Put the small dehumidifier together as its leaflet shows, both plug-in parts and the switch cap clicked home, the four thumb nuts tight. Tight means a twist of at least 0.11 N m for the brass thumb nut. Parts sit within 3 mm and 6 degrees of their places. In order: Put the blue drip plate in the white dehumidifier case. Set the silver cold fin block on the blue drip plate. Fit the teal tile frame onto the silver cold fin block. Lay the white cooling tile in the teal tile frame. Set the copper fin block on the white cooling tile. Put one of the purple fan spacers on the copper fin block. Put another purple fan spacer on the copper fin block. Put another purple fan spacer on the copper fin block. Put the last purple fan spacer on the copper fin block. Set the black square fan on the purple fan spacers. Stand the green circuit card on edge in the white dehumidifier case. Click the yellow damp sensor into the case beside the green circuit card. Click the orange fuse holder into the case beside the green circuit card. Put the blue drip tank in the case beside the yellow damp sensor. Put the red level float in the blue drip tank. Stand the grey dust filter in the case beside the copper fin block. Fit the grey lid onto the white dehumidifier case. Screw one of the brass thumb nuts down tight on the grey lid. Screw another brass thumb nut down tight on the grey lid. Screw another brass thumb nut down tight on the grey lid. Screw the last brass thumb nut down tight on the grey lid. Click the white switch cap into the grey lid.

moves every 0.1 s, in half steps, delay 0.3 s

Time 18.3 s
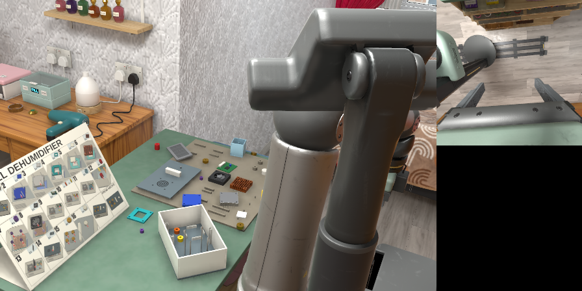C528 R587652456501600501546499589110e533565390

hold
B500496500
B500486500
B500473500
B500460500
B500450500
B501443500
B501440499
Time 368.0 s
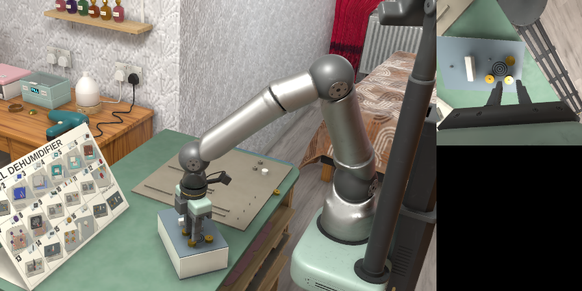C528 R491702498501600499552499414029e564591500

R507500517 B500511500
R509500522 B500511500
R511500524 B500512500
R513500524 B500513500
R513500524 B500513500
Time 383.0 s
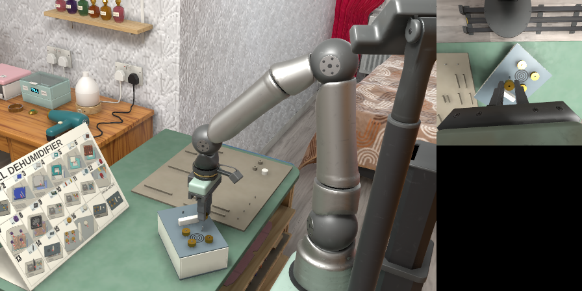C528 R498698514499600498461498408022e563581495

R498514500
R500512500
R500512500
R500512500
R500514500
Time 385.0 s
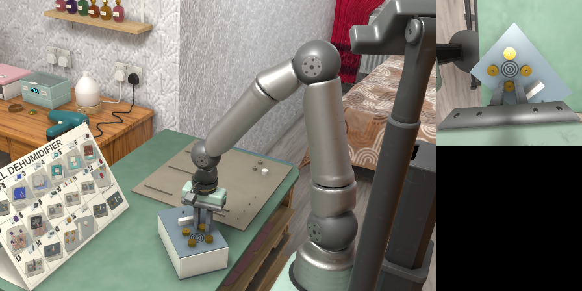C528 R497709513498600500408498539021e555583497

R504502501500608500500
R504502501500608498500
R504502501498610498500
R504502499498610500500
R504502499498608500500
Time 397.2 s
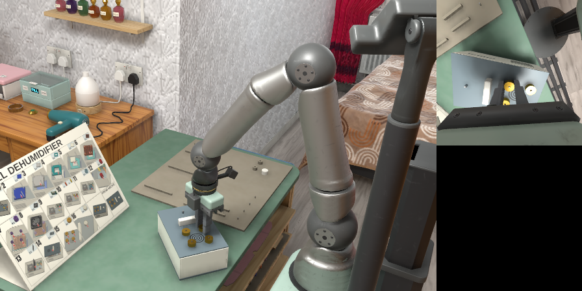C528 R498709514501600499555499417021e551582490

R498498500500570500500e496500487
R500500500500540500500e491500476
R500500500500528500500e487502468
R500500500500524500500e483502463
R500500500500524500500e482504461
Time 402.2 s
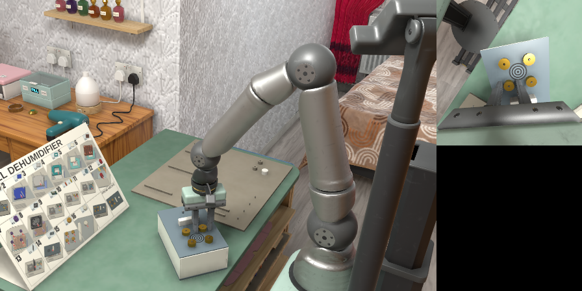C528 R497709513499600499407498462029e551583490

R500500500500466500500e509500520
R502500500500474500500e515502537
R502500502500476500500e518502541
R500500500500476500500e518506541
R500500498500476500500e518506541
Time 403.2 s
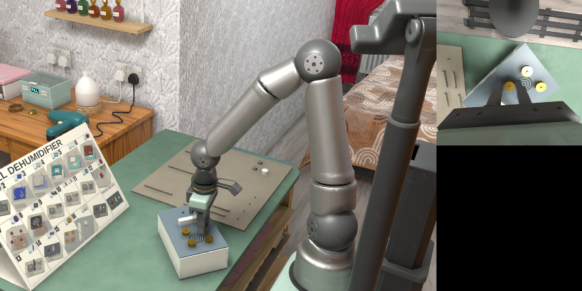C528 R498709514500600499476499403029e557584504

hold
R500500500500500500484
hold
hold
hold
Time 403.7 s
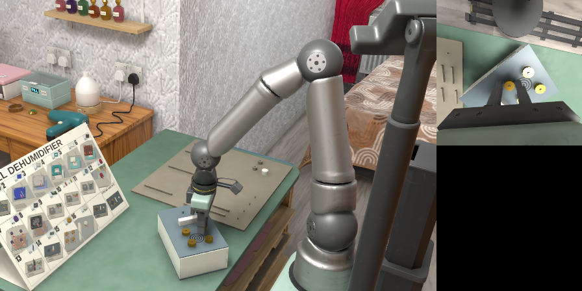C528 R498709514499600499482499402029e558585507

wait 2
R500500500498544500500e501500508
R500500500498588500500
R500500500500602500500
R500500500500604500500
R502500500500604500500
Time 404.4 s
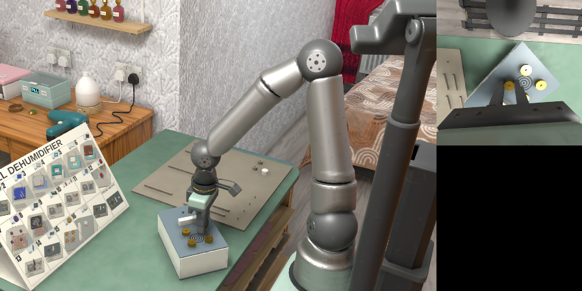C528 R498709513499600498460498409022e558585507

R502500500500604498500
R502500500500604498500
R502500500500604500500
R502500500500604500500
R502500500500604500500
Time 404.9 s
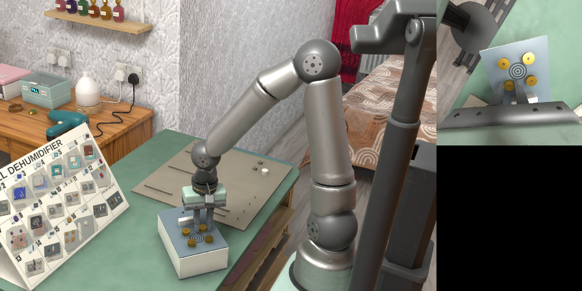C528 R497709513498600499401498485022e556584501

R502500500500604500500
R502500500500604498500
R502500500500602498500
R502500500500602500500
R502500500500604500500
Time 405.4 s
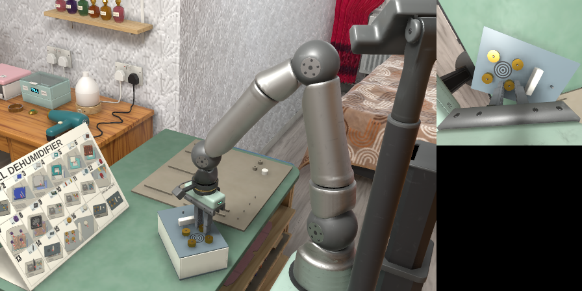C528 R497709513498600501434498575022e554583496

R502500500500604500500
R502498500500604500500
R502498500498604500500
R502498500498604500500
R502500500500604500500
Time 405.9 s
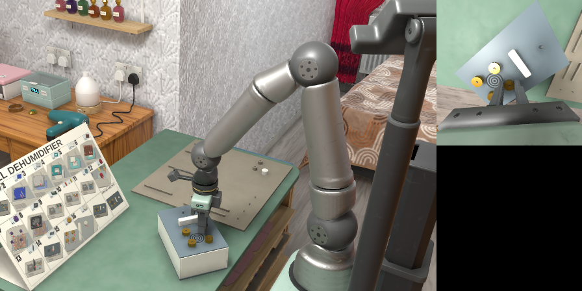C528 R496709514500600502527498596022e553583493

R502500500500604500500
R500500500500604500500
R500500500500602500500
R500500500500604500500
R500500500498604500500
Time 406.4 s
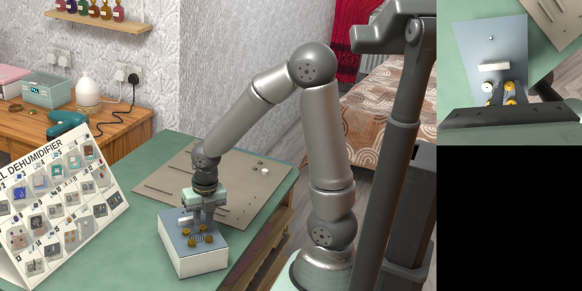C528 R497709514501600501596499528022e552582491

R502500500498604500500
R502500500500604500500
R502500498500604498500
R502500498500604498500
R502500498500602500500
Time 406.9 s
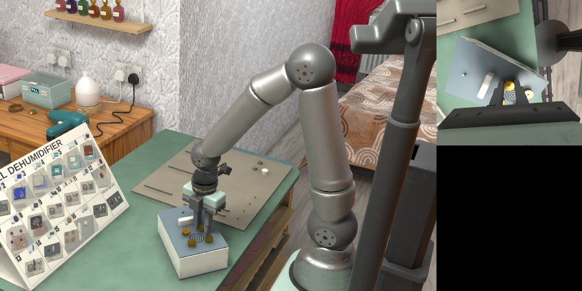C528 R497709514501600499576499435022e550582489

R502500498500602500500
R502500498500598500500
R502500498500570500500
R502500498498540498500e494502487
R502500498498526498500e486502474
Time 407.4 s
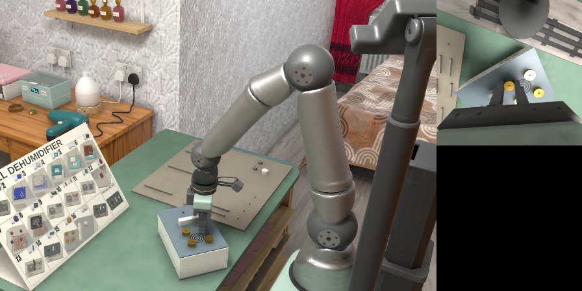C528 R498709514499600499487499401022e549582487

R502500498500524500500e483502463
R502500498500524500500e482504461
R502500498500522498500e480506461
R502500498500522498500e478508458
R502500498500524500500e478508458
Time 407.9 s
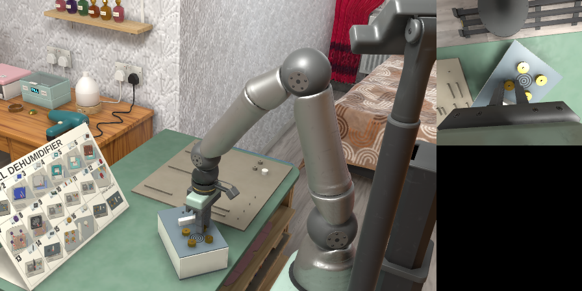C528 R498709513499600499451498413022e547583481

R502500500500518500500
Re492504485
hold
hold
hold
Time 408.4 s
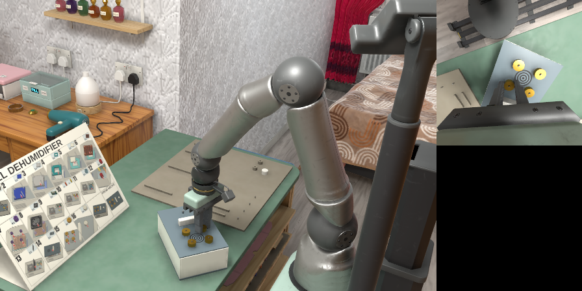C528 R498709513498600499435498424022e542584472

R502500498500500498514
R502500500500500498507
R500500500
hold
R500500500500474500500e498500498
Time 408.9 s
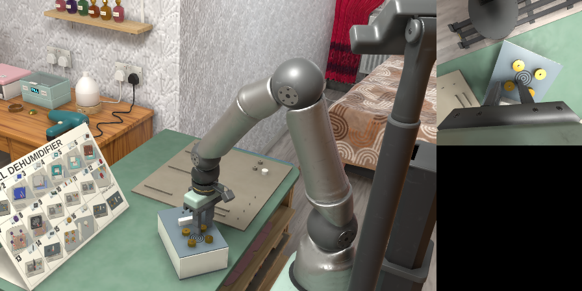C528 R498709513499600499434498424035e541585471

R500500500500432500500
R500500500500406500500
R500498500500398500500
R500498500500396500500
R500500500500396500500
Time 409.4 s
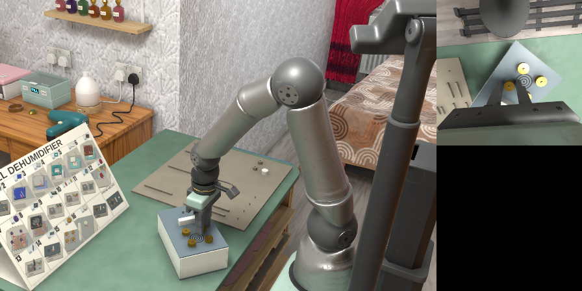C528 R498709513500600499464499407029e541585471

R500500500500396500500
R500500500500396500500
R500500502500396500500
R498500500500396500500
R498500500500396500500
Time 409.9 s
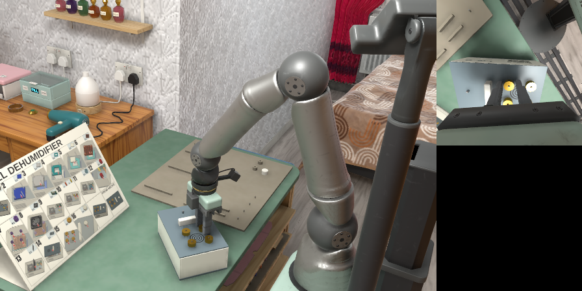C528 R498709514501600499559499419029e545583477

R500500500500398500500
R500500500500398500500
R500500500500396500500
R500500500500396498500
R500500500500396498500
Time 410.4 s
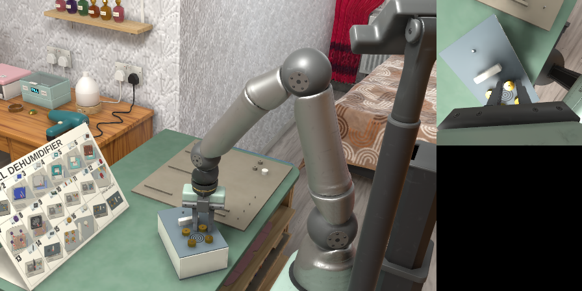C528 R497709514501600501600499506029e547583481

R500500500500396500500
R502500500500398500500
R500500500500398500500
R500500500500396500500
R500500500500396500500
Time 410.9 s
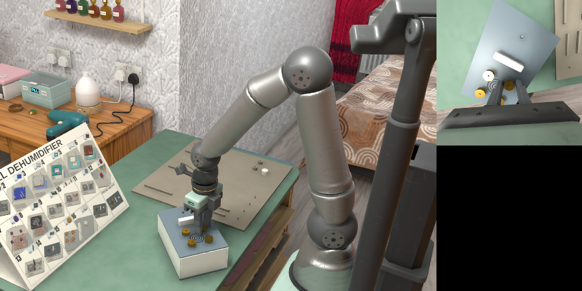C528 R496709514500600502549498587029e548583484

R500500500500396500500
R500500500500396500500
R500500500500398500500
R500500500500396500500
R500502500500396500500
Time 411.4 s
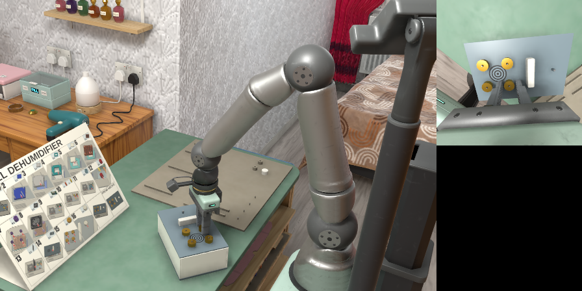C528 R496709513499600501453498588029e549582486

R500502500500396500500
R500500500500396500500
R500498500502396500500
R500500500502396500500
R502500500500398500500
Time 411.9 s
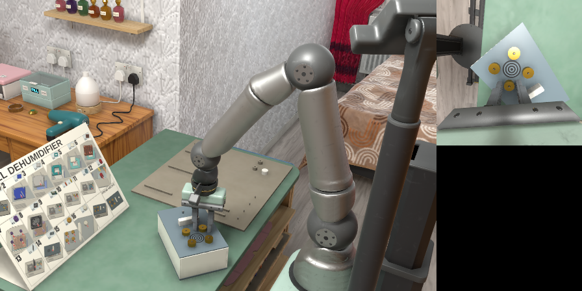C528 R497709513498600500400498508029e550583489

R500500500498398500500e500500502
R500500500500414500500
R500500500500446500500e506502513
R502500500500468500500e514502528
R500502502500476500500e515502537
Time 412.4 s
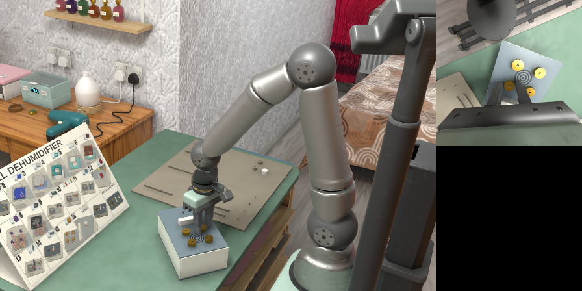C528 R498709513499600499438498422029e551582490

R500500500500476500500e516504541
R500500500500476500500e518506541
R500500500500476500500e516508541
R498500498500476500500e516508541
R500500500500478500500e516508539
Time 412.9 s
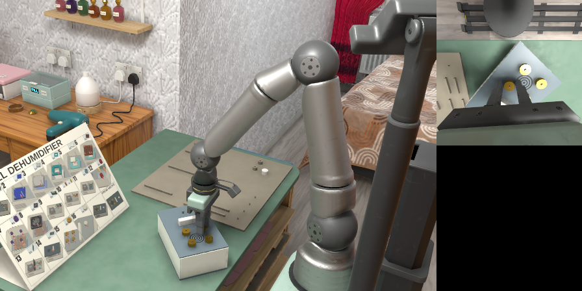C528 R498709513500600499465499406029e554583497

R500500500
hold
hold
R500500500498500500484
hold
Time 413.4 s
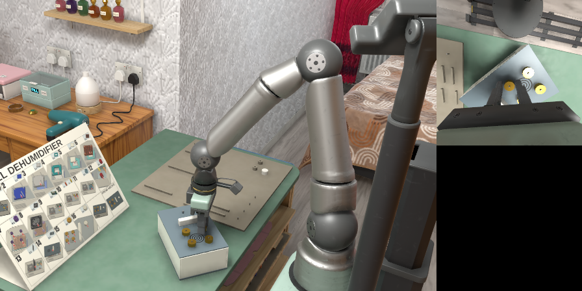C528 R498709513500600499481499402029e558585507

hold
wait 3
R500500500500544500500e502500502
R500500500500588500500
R500500500500602500500
R500502500502604500500
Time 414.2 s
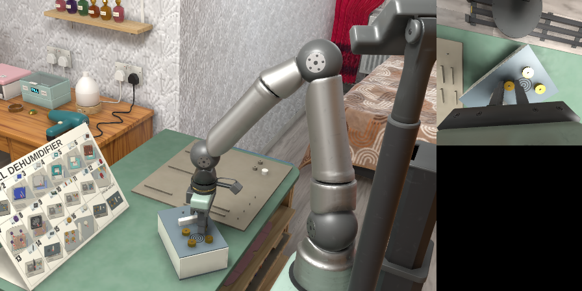C528 R498709513500600498481498402022e558585507

R500500500502606500500
R500500500500604500500
R500500500500604500500
R500500500500604500500
R502500500500604500500
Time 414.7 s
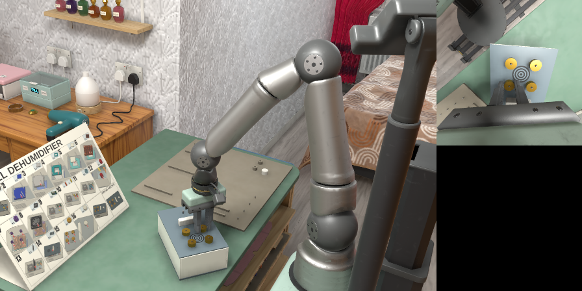C528 R497709513499600499410498457022e556584502

R502500500500604500500
R502500500500604500500
R502498500500604500500
R502498500500604500500
R502498500500604500500
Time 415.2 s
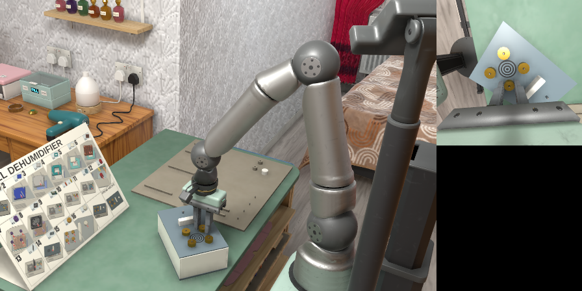C528 R497709513498600501415498553022e554583497

R502498500500606500500
R502498500498606500500
R502498500498604500500
R502498500500604498500
R502498500500604498500
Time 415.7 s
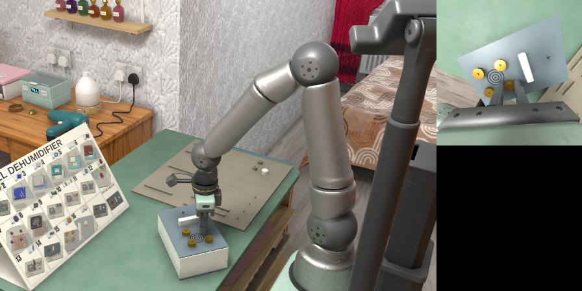C528 R496709513499600502500498600022e553583494

R502498500500604500500
R500498500500606500500
R500498502500604500500
R500498502500604500500
R500498502500604500500
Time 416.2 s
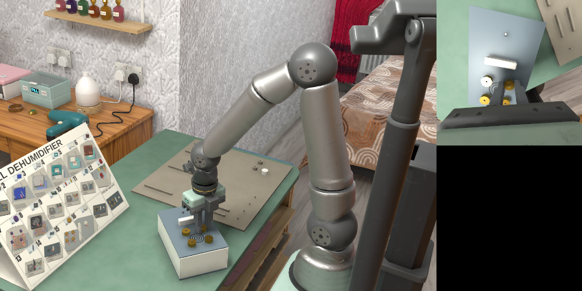C528 R497709514501600501584498554021e552583491

R500498502500604500490
R500498502500604500500
R502498502500606500500
R502498502500606500500
R502498502500606500500
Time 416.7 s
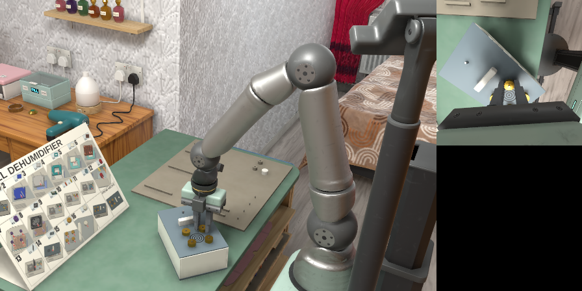C528 R497709514502600499591498458021e550583489

R500498500500598500490
R498498500500560500500
R500500500500522500500
hold
hold
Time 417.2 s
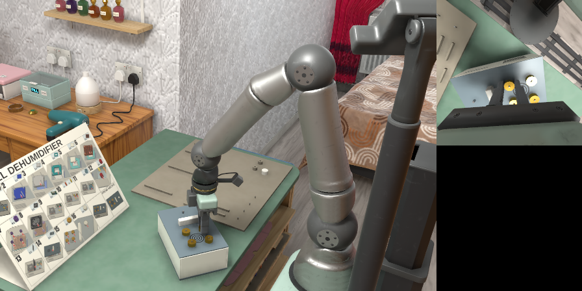C528 R498709514500600498515498401023e550583487

hold
hold
R500500500500528500500
R500500500500552500500
R500500500500536500500
R500500500500514498500
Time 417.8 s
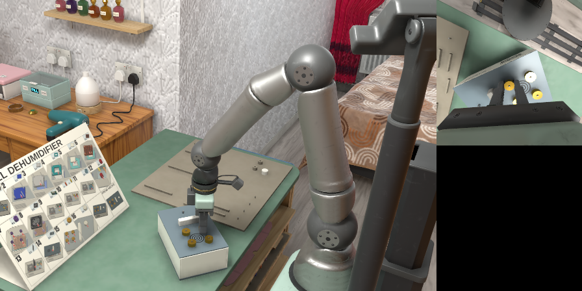C528 R498709514500600498502498400021e550583487

hold
hold
hold
R500500500500502500515
R500500500500500500508
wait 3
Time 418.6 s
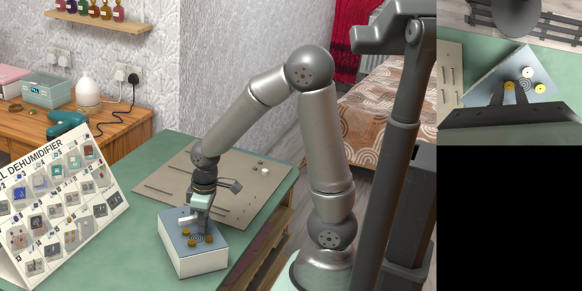C528 R498709513500600498480498402021e549583487

hold
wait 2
R500478500
R503460507
R519458535500494500500
R532468568500490500511
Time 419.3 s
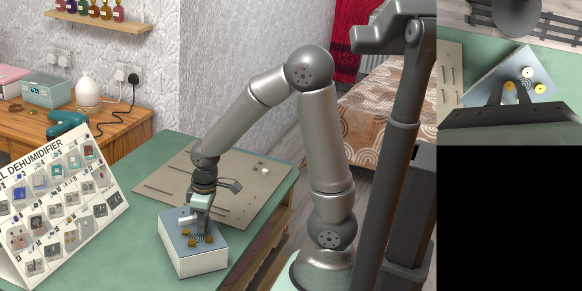C528 R498709513500600498480498402029e549583487

R539484589500488500500
R542500599500488500500
R543508602500488500500
R546510598502486500500
R542512595502486500500
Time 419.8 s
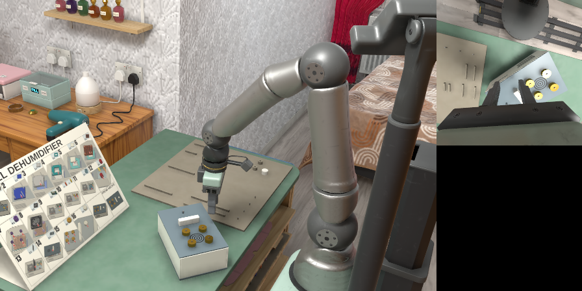C528 R505700529500600498488498401040e557581487

R542510595500488500500e484512550
R544510598500488500500
R544512600502488500500
R544516600502488498500
R545516602500486498500
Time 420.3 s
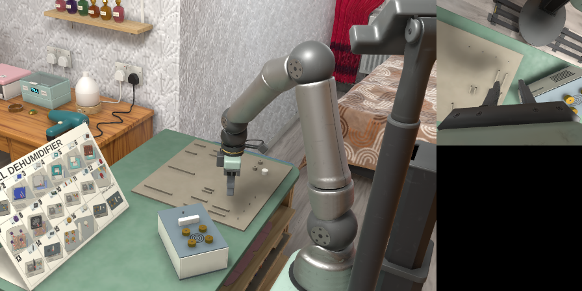C528 R518703557500600498500498400040e552584498

R546514600500486500500
R546512600502488500500
R546512598502488500500
R548512596500488500500
R548512596500488500500
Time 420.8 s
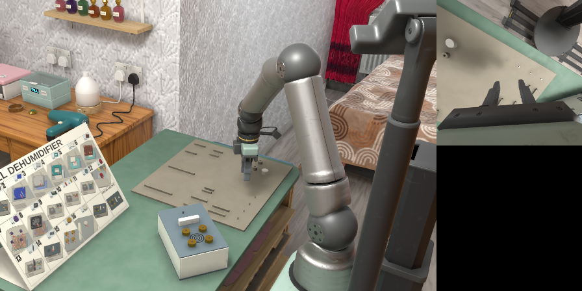C528 R531707584501600498513498401040e548591516

R546514598502486500500e520544570
R543518593502488500500
R541520587500490500500
R529520565500490500500
R518518539502494500500
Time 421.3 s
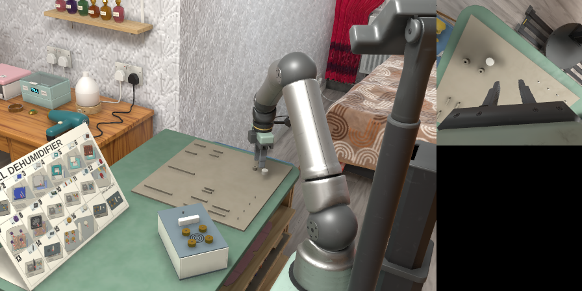C528 R544711612501600498525498403040e551601535

R509512520
R503510509502498500500
R500506502
hold
hold
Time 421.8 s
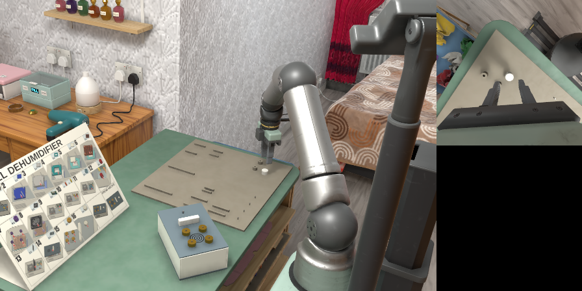C528 R550715624501600498530498405040e554611546

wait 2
R500518500
R500536498
R500544498
R501540496
R498530498
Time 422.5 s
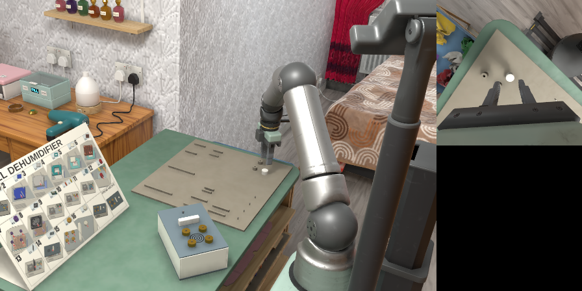C528 R550717624501600499531499405040e554612547

R498520498
R500512500
R500508500
R500504500
R500502500
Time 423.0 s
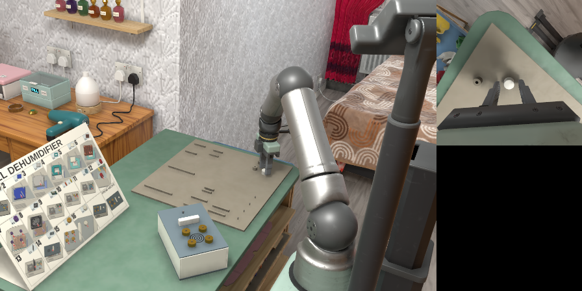C528 R550727624501600499531499405040e553616550

R500500500500500500474
hold
hold
hold
hold
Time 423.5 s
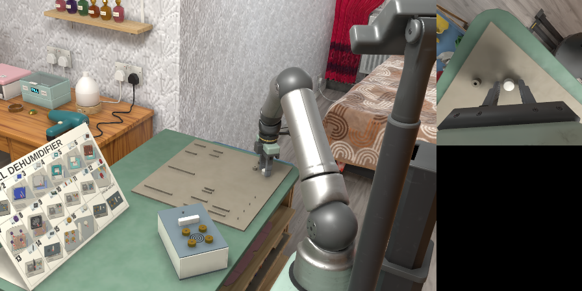C528 R550728624501600499531499405036e553617551

hold
R502484500
R500464498
R495442493500498500500
R490434486
R480442473498496500500
R471458463498494500500
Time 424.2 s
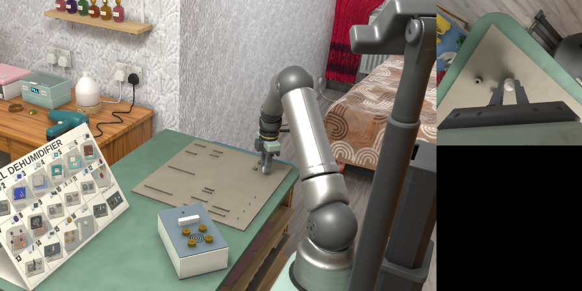C528 R550724624500600499531499405023e553614549

R475474468
R481486477500498500500
R492496489500498500500
hold
hold
